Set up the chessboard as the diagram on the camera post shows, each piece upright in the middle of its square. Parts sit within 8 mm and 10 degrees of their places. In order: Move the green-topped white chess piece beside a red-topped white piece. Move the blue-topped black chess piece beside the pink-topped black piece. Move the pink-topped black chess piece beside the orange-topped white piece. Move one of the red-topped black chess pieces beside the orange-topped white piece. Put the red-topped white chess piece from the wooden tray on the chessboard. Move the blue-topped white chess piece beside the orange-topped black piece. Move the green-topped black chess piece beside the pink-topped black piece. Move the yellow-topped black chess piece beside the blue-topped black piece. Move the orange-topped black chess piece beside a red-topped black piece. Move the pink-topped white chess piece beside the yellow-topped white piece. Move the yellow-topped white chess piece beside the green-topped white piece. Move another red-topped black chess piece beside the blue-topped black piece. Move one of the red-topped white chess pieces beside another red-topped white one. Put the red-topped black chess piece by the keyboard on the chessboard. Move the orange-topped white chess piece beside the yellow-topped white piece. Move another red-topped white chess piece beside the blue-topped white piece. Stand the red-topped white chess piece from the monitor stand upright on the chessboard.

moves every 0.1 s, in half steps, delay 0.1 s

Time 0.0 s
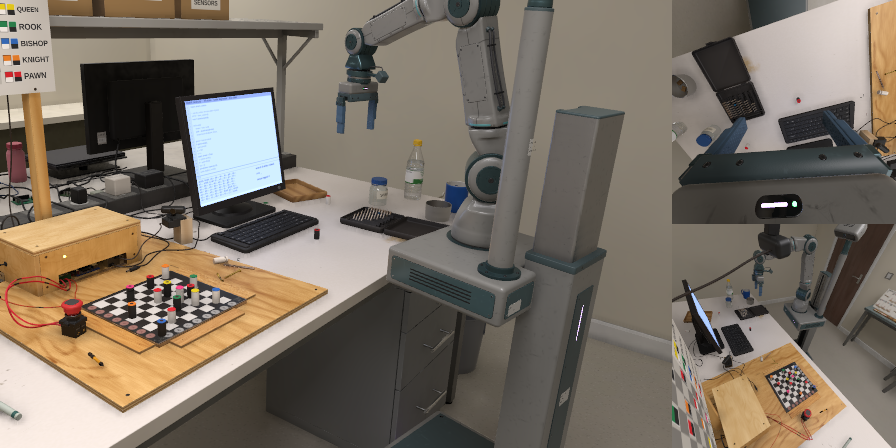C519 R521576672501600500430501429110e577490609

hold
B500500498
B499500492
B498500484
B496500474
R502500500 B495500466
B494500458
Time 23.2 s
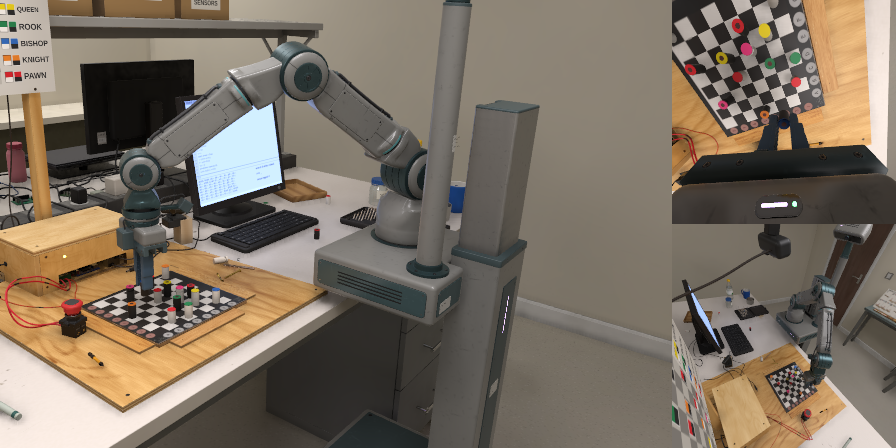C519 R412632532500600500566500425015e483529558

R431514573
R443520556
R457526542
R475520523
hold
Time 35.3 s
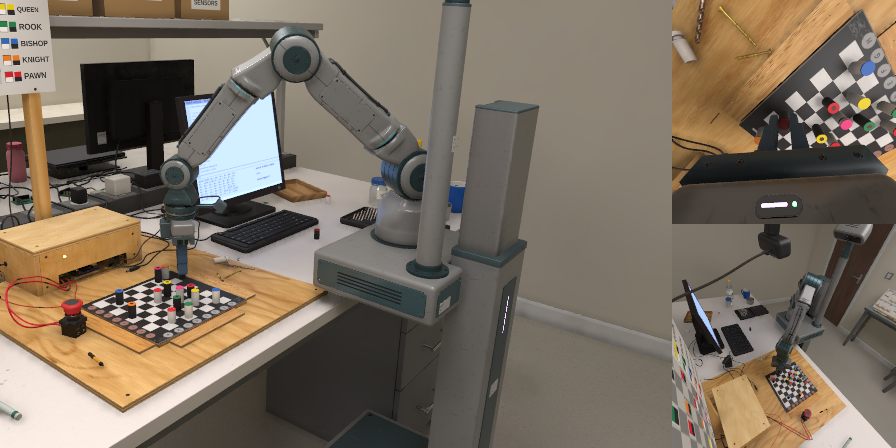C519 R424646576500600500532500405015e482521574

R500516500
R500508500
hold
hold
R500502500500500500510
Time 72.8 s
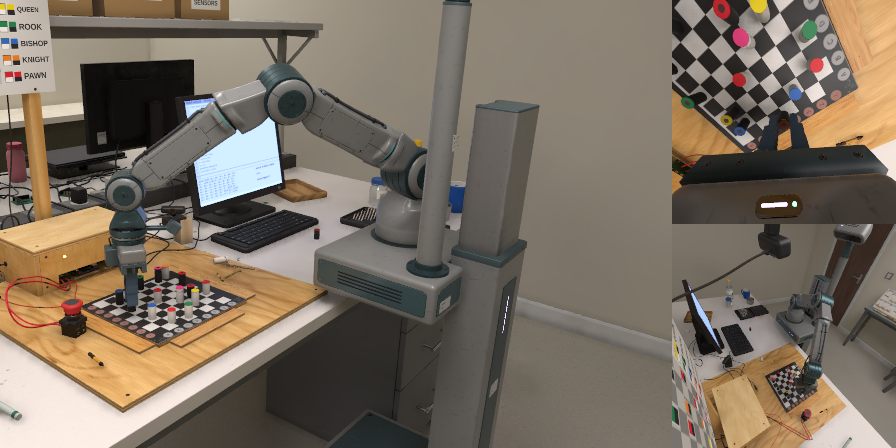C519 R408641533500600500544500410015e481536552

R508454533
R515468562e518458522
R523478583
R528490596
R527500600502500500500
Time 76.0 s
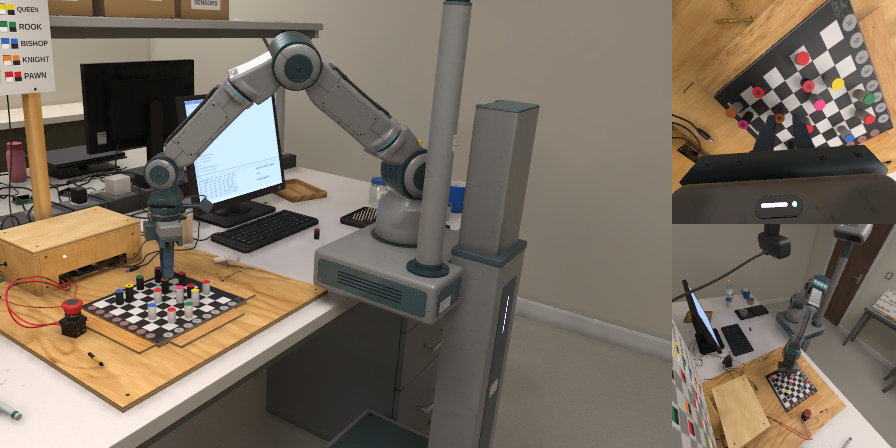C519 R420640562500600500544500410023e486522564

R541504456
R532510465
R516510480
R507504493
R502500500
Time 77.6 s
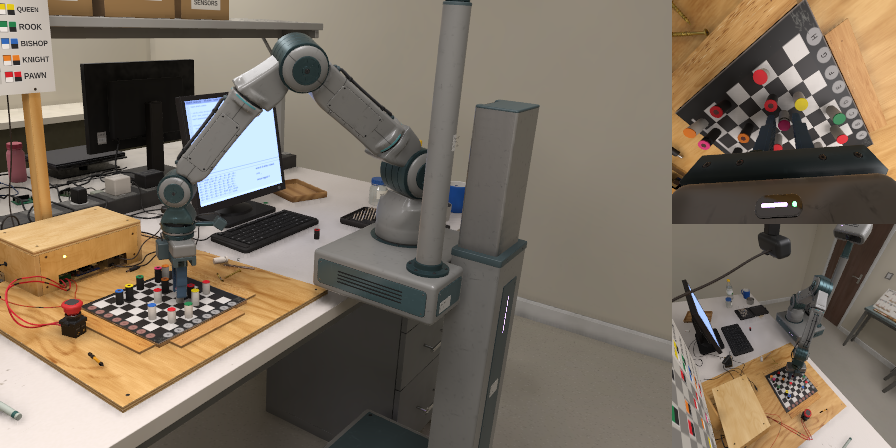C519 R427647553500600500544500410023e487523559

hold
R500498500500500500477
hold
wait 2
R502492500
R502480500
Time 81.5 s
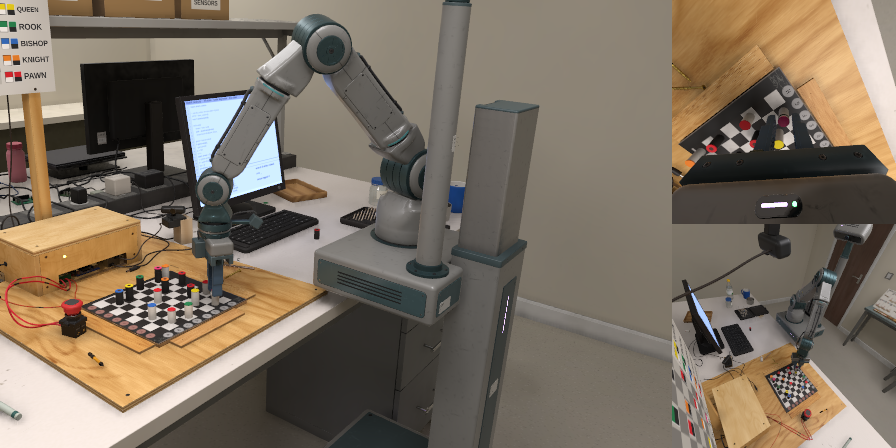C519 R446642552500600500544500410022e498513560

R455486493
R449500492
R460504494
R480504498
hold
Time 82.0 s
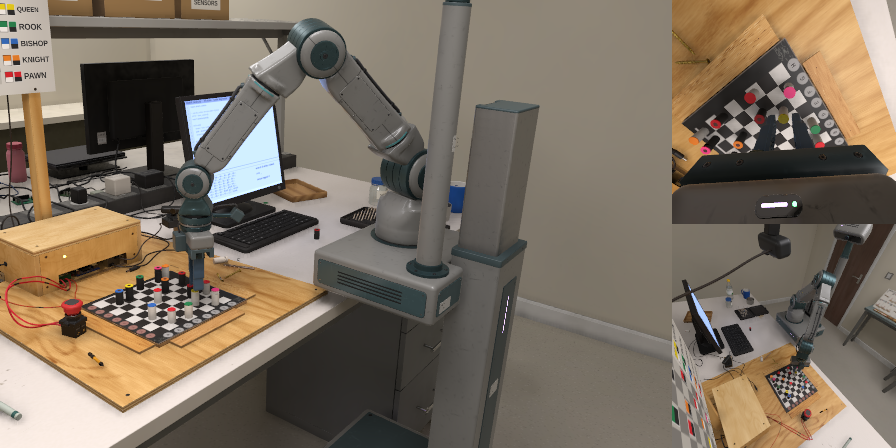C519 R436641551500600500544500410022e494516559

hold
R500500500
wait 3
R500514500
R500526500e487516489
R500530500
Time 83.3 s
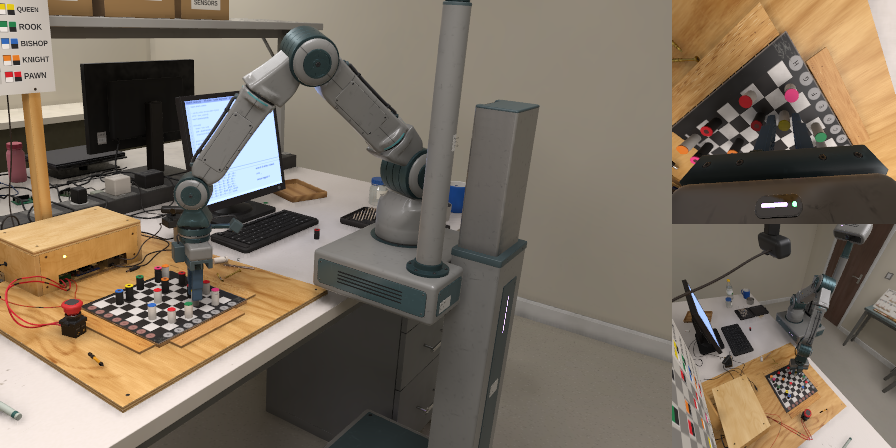C519 R436647551500600500544500410022e491520558

R500498500500500500477
hold
hold
hold
R500492500
R500480500
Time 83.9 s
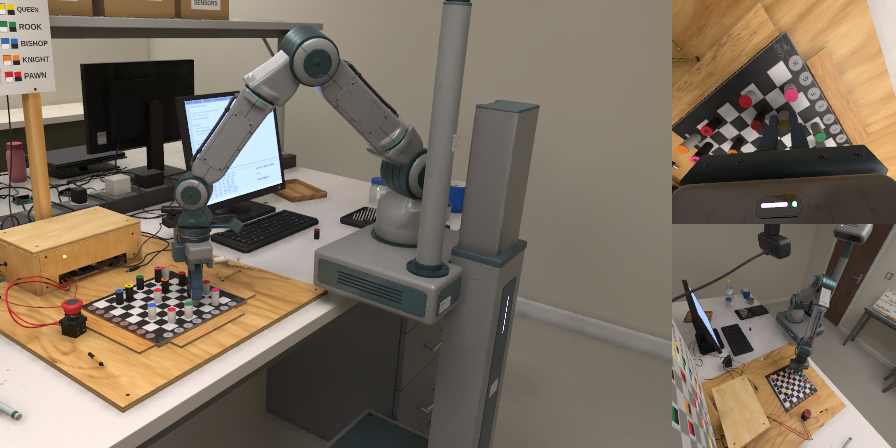C519 R436647551500600500544500410015e491519558

R500464500
R502450500
R498452496500508498500
R496468485500520498500
R491488475500532500500
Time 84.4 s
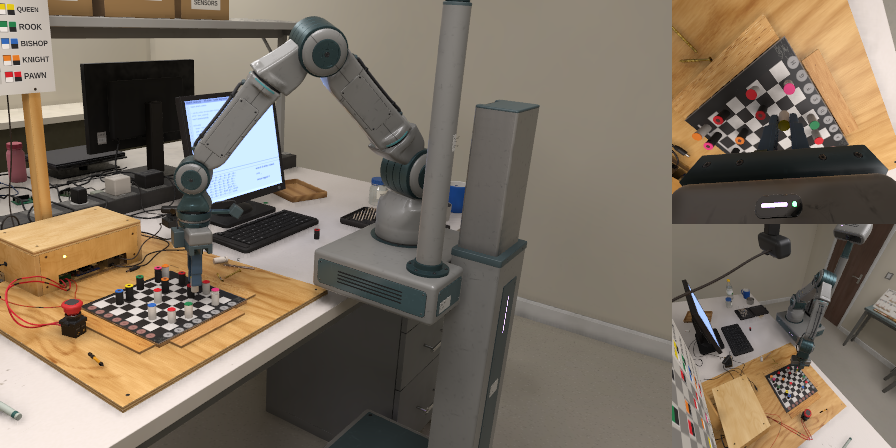C519 R436637550501600500538500408015e496515559

R489498473500536500500
R492500479500530500500
hold
hold
hold
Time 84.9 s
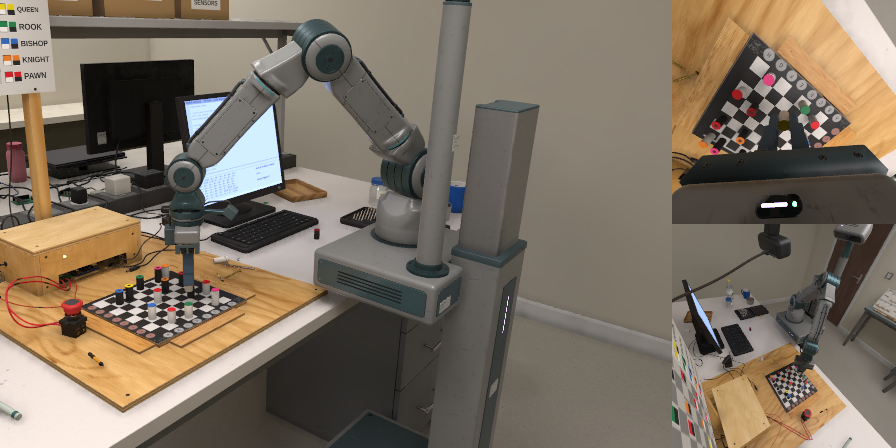C519 R434637546500600500520500402015e497517555

hold
hold
R500522500
R500542500
R500550500
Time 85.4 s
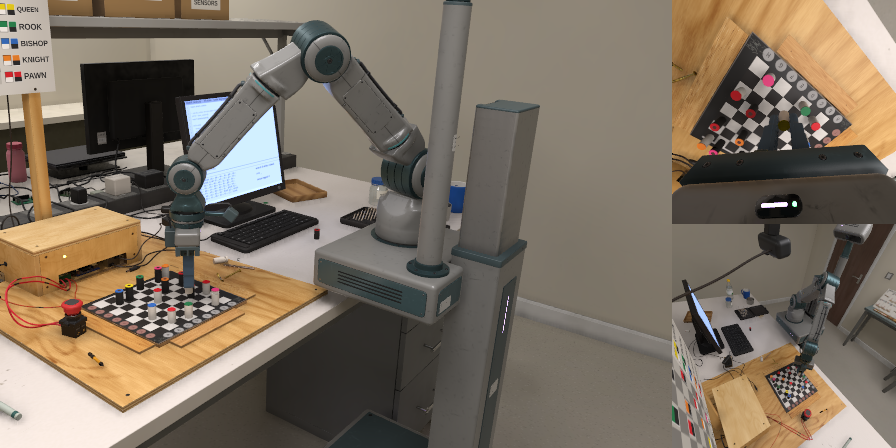C519 R434642546500600500520500402015e495519554

R502540500
R502528500e489516491
R500518500e495512493
R498508500498502500500e498506496
Re500502500
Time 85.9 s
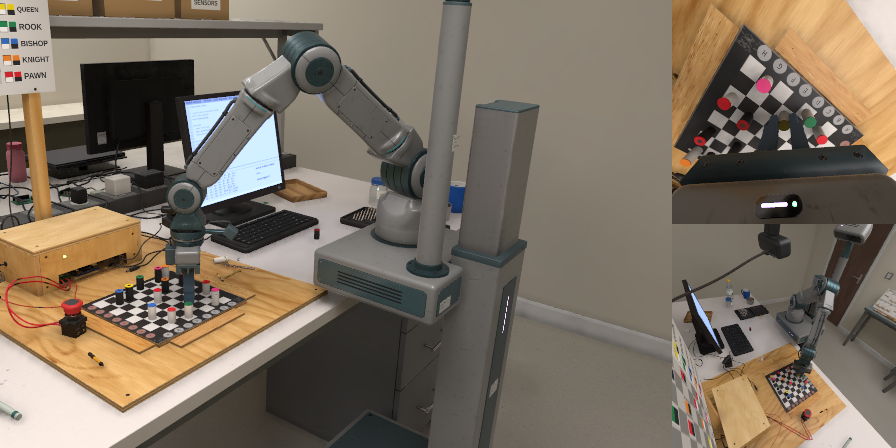C519 R434647546500600500519500402015e492523552

R502502502500500500500
hold
hold
R500502500500500500510
R500502500500500500508
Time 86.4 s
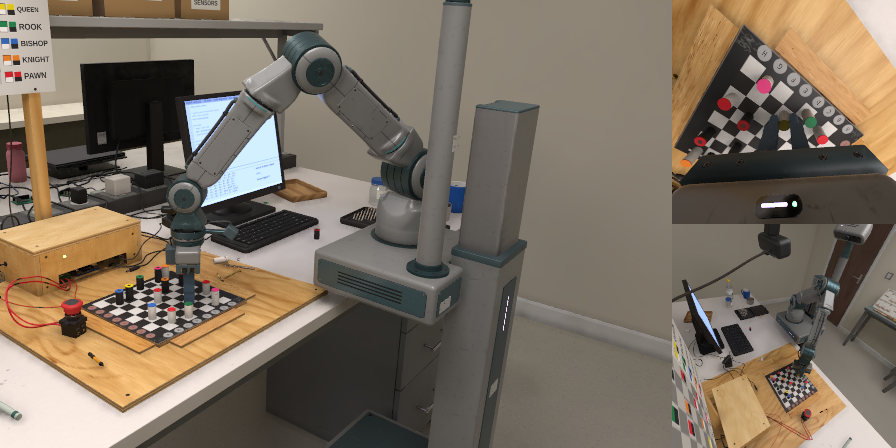C519 R434647546500600500520500402024e492522552

hold
hold
R502488500
R500468500
R499458508
R496466522
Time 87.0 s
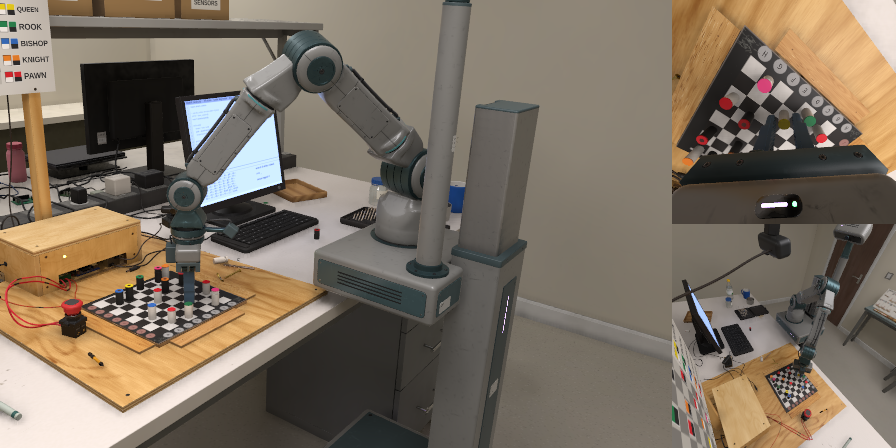C519 R434644546500600500519500402023e494520554

R494482540
R490492553
R492500557
R492506549
R496508532
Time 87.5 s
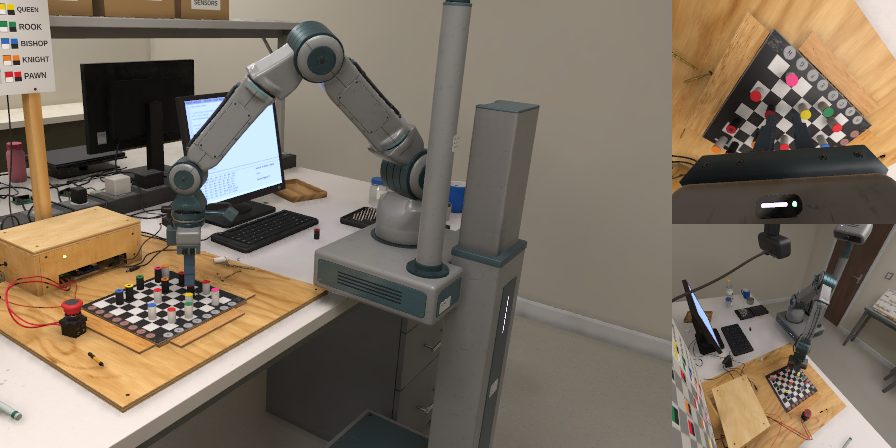C519 R432640557500600500519500402023e492517560

hold
hold
R500500500
hold
hold
hold
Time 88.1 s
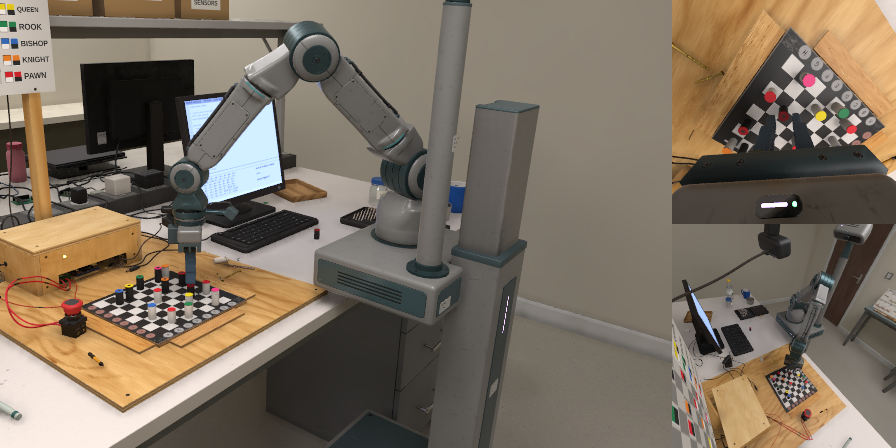C519 R432641559500600500519500402023e492518561

R500514500
R500528502
R498534502
R500526500
R500514500
hold
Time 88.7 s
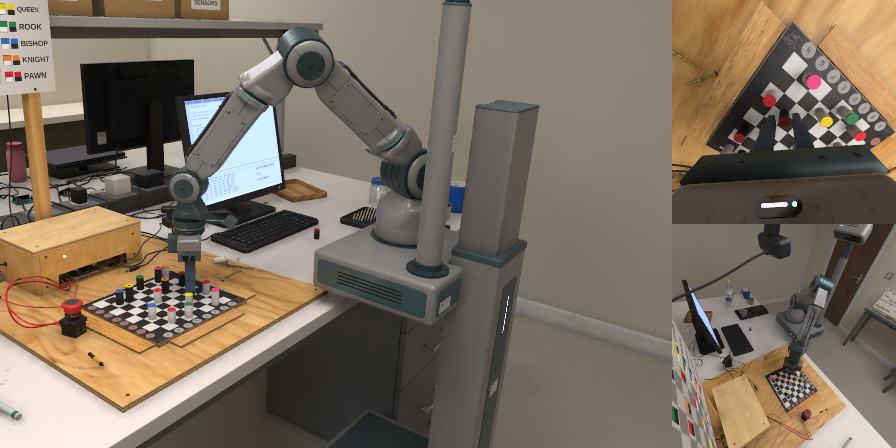C519 R432648560500600500520500402023e488521560

R500500500
hold
hold
R500500500500500500477
hold
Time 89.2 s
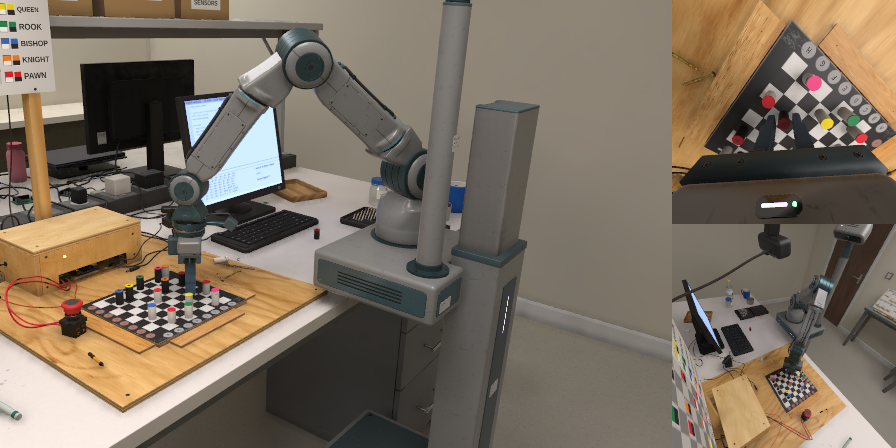C519 R432648559500600500520500402015e488521560

hold
hold
R500492502
R500480502
R502462500
R502448500
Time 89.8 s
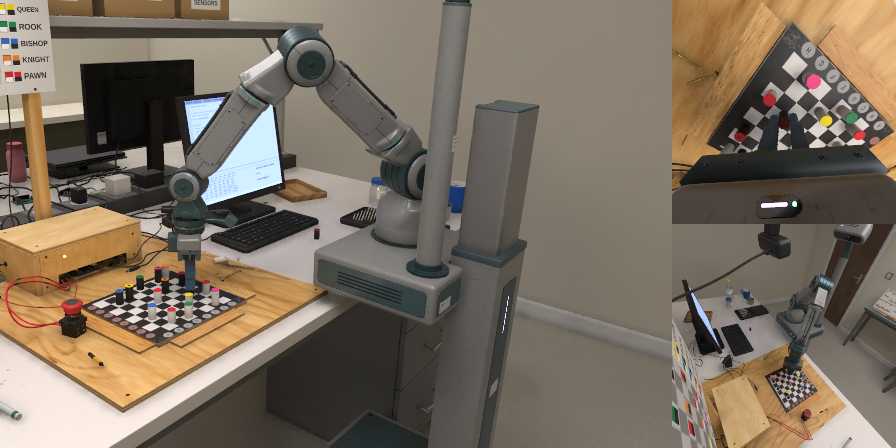C519 R432644560500600500519500402015e490519561

R493446493
R475456485
R455468473
R438476461e483528476
R425484451
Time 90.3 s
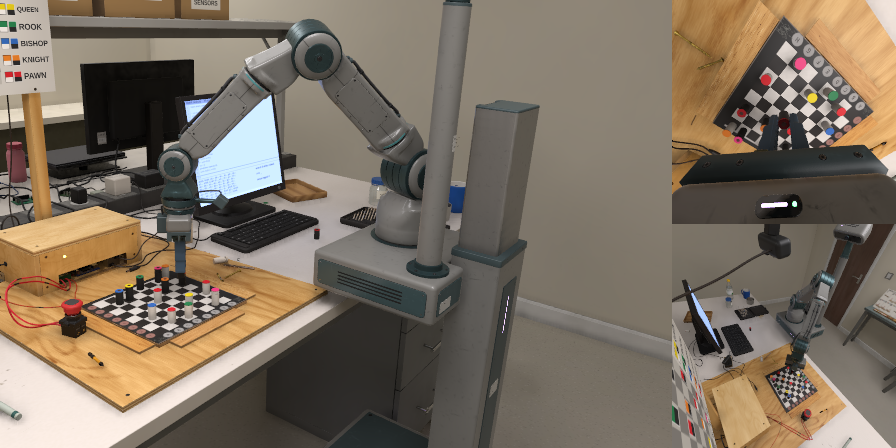C519 R424633555500600500519500402015e492519559

R415494446
R413504448
R417510450
R430518456
R445524466
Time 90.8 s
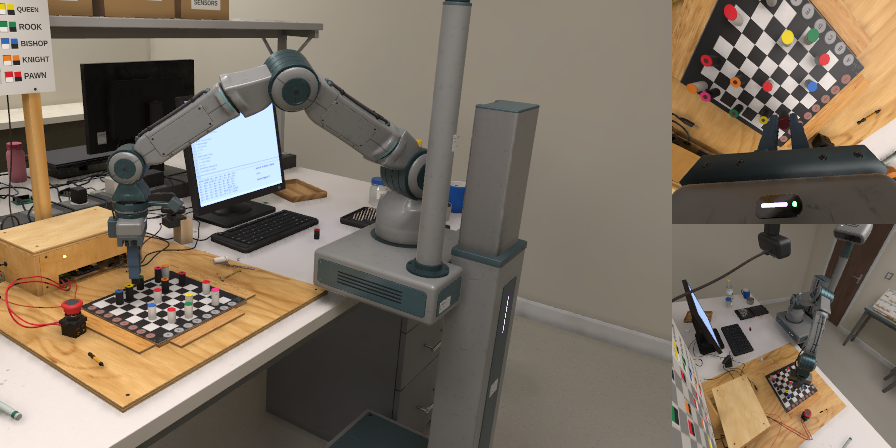C519 R403634542500600500520500402015e480535554

R464522478
R483510488
hold
hold
hold
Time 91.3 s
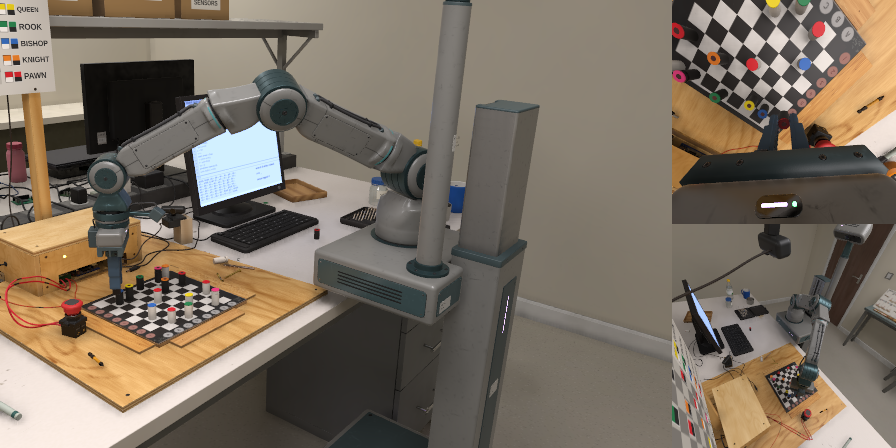C519 R399637539500600500519500402015e477541554

hold
R500522500
R500542500
R500552502
R498540502
R500528502
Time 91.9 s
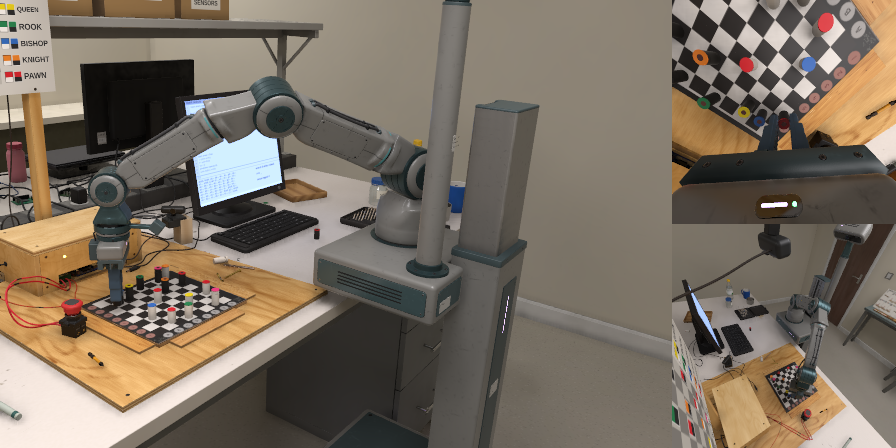C519 R399647539500600500520500402015e475545553

R500516500
R502508500
hold
hold
R500502500500500498510
R500502500500500498508
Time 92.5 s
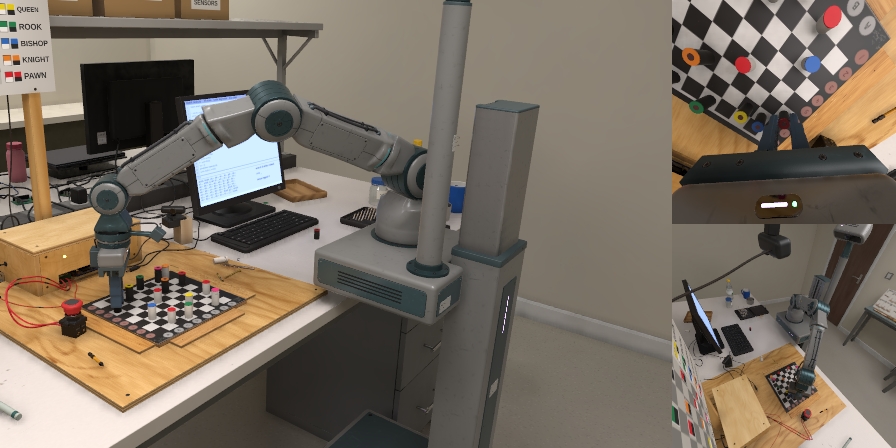C519 R399648539500600500520500402015e474547553

hold
hold
R502486500
R500466500
R509454507e518466498
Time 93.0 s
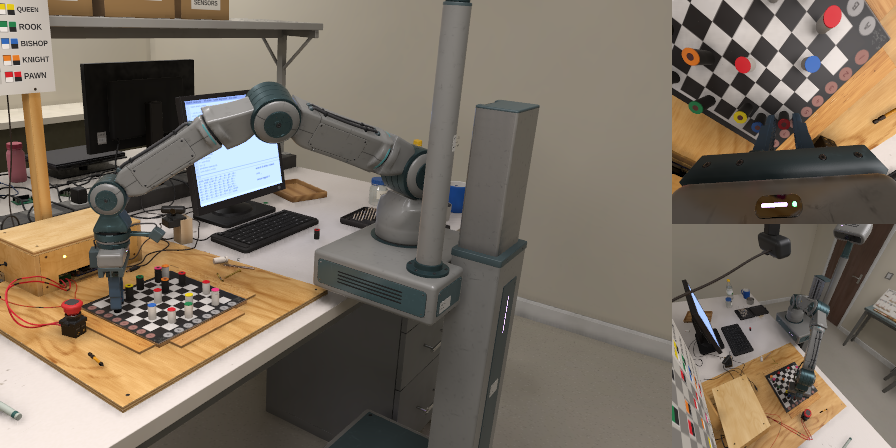C519 R399647539501600500520500402023e475545554

R526460521
R548474536
R567486550
R571498552
R559510545
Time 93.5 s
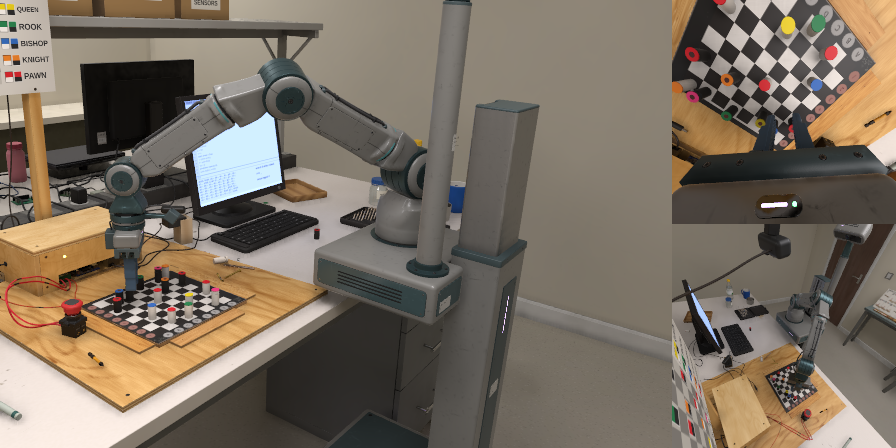C519 R409639547500600500519500402023e483530556

R539514530
R518510516
R506502505
hold
hold
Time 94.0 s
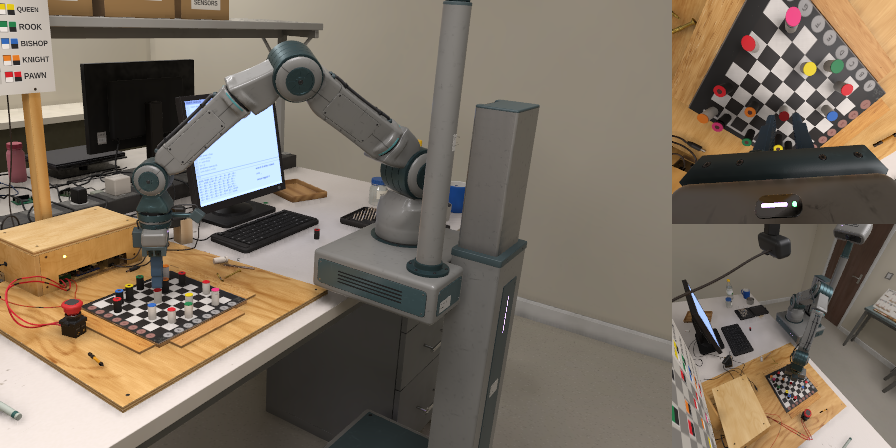C519 R416641552500600500519500402023e484527557

hold
R500516500
R500530500
R500534500
R500524500500500502500
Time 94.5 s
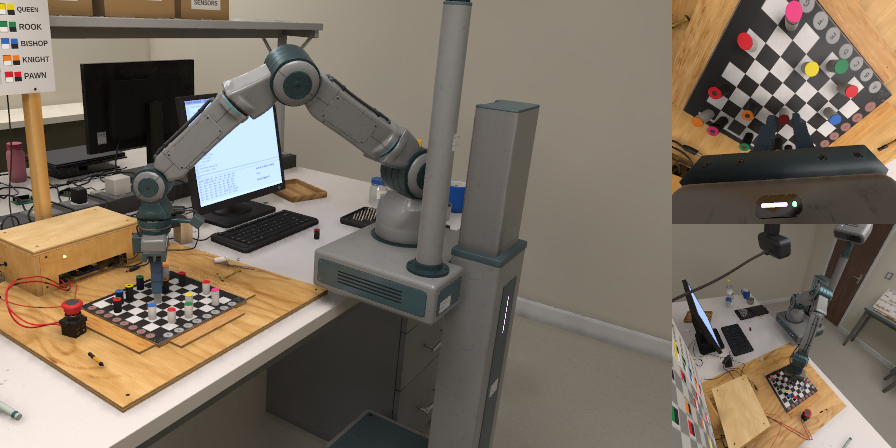C519 R416646552501600500519500402023e482530557

R500514500
hold
hold
hold
R500498500500500500477
hold
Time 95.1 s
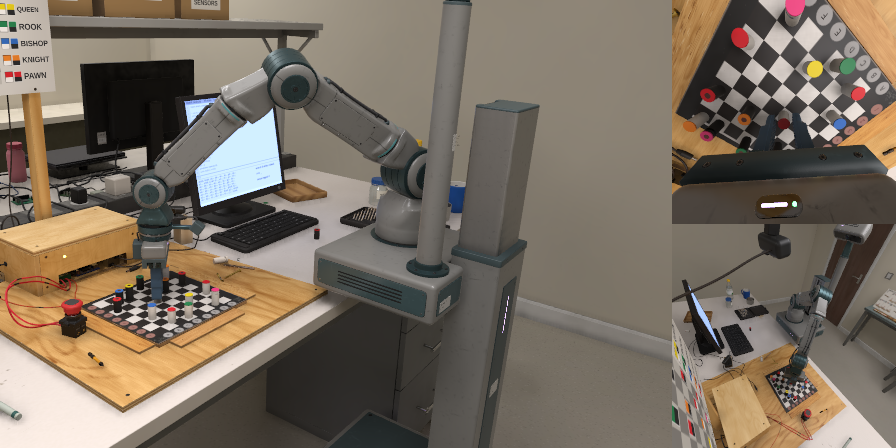C519 R416648552500600500519500402015e482531557

hold
hold
R502498502
R502486502
R500472500
R500456500e518480498
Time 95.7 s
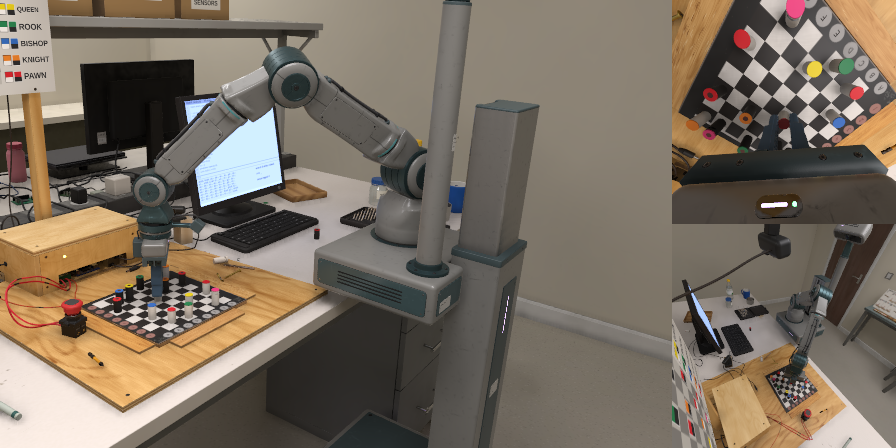C519 R416645552500600500519500402015e483529557

R502446502
R517452512
R531468526
R550486540
R559494547
